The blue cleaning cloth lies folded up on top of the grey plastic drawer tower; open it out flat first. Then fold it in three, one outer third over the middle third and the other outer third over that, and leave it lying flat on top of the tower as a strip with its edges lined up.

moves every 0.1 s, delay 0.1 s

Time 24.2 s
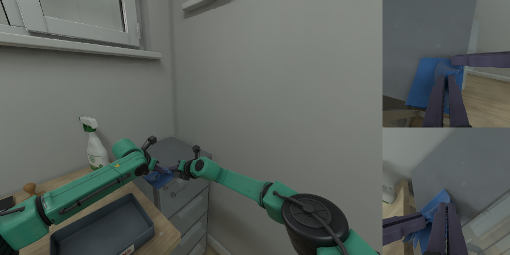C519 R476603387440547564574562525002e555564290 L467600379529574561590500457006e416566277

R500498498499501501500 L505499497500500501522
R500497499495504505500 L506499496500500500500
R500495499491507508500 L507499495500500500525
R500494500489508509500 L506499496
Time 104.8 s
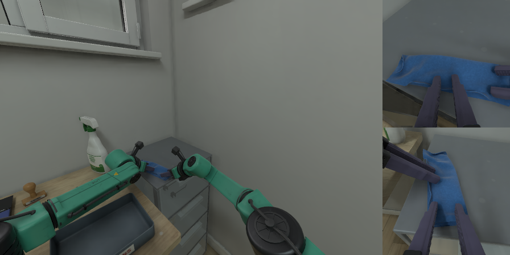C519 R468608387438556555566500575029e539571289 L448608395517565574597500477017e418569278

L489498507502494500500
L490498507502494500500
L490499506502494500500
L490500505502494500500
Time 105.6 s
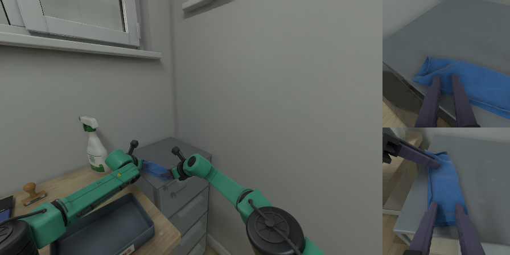C519 R468608387438556555566499575029e539571289 L438608402504561579600500494017e423571280

L489499505502493500500
L489499506503493500500
L489499506503493500500
L490499506503493500500
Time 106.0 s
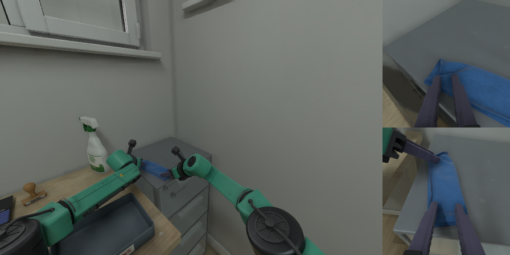C519 R468608387438556555566499575029e539571289 L433608405496558581600500505017e426572282

L492499507504494501500
L495500509505495501500
L496500510505497501500
L498498509506499501504
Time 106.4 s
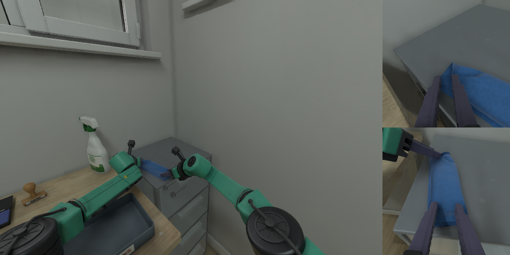C519 R468608387438556555566499575029e539571289 L430608409489554584599500513018e434573284

L499492504
L502486498501500500522
L512476490497501500500
L519471485493501499500
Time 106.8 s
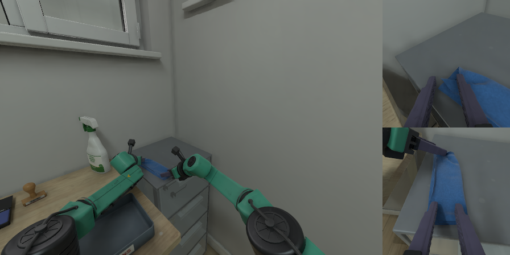C519 R468608387438556555566500575029e539571288 L430604411489551585599500513040e433572284

L515479488
L507492494498501500500
hold
hold
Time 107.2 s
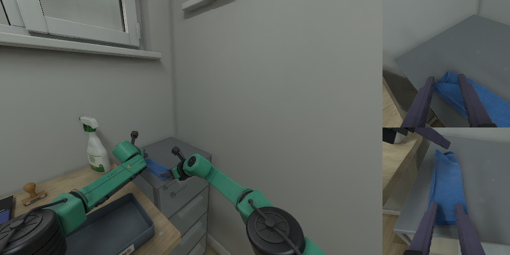C519 R468608387438556555566500575029e539571289 L435598408490555583599500511040e431568284

hold
hold
R502499496 L501499497
L501499497
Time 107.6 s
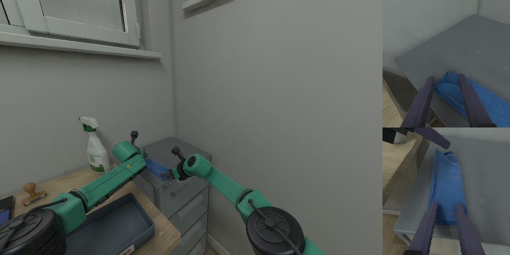C519 R468608387438556555566499575029e539571289 L435598408490556583599500511040e431568284

L501499497
hold
hold
R502495497 L501495498500500500508
R502490497500500500515 L501490497500500500520
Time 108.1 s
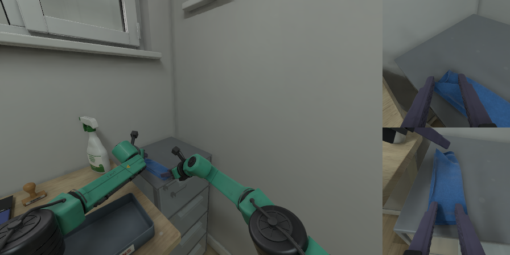C519 R469608387438556555566499575029e540570289 L435598408490556583599500511040e431568284

R503480496 L501484493
R505471494500500500525 L502480490500500500511
R510464495498500499500 L504479487497501500500e492485499
R514463496497500497518 L506479484494502500510e495483498
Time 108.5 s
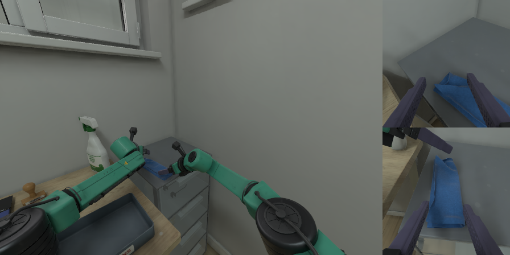C519 R470599386438556555566500575062e545563290 L436591405491556582599500511070e427564282

R515462497497500497500 L507479483493502499500
R515464497497500497500 L507481483493502499500
R510478497 L505487489
R504492497 L502495495498501500500
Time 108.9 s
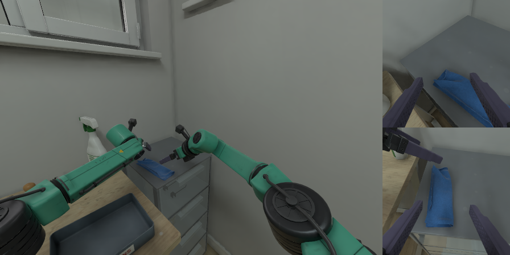C519 R476584386441561553567500575080e544556289 L438583399494563577600500508080e424559281

hold
hold
hold
hold
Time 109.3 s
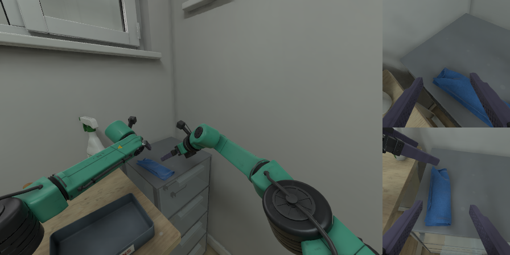C519 R476584386441561552566500575080e544555289 L438583399494564576600500507080e425559281

hold
R501499497
hold
hold
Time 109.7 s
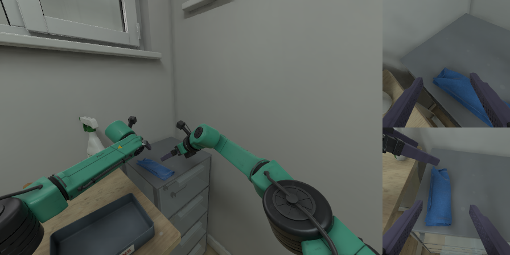C519 R476584386441561552566500575080e544555289 L438583399494564576600500508080e425559281

hold
hold
hold
hold
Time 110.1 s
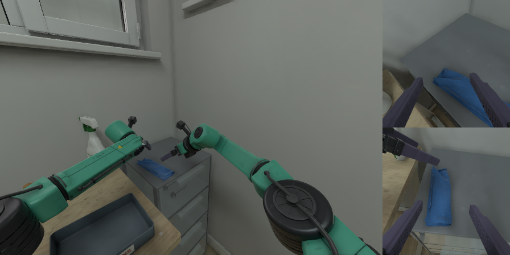C519 R476584386441561552566500575080e544555289 L438583399494564576600500508080e425559281

done
